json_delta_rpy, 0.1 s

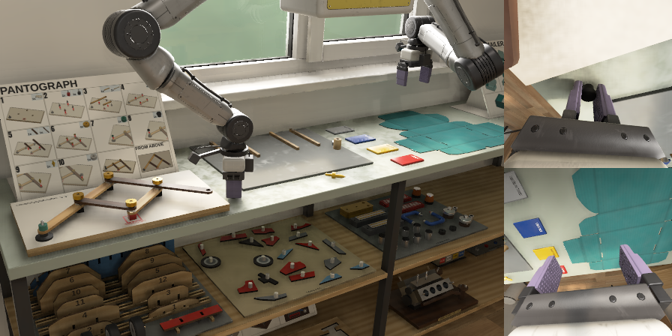R 165 -447 189, 0 0 -100, 0 -100 0, 94. L -15 327 19, 0 0 -100, 87 -50 0, 22. Base. Camera -1130 929 600, 80 -47 -38, -50 -87 2

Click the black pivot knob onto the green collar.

{"left": {"position": {"x": -0.4, "y": 2.8, "z": 3.5}, "rotation": {"roll": 0.0, "pitch": 0.0, "yaw": -0.7}, "grip": 0.00}}
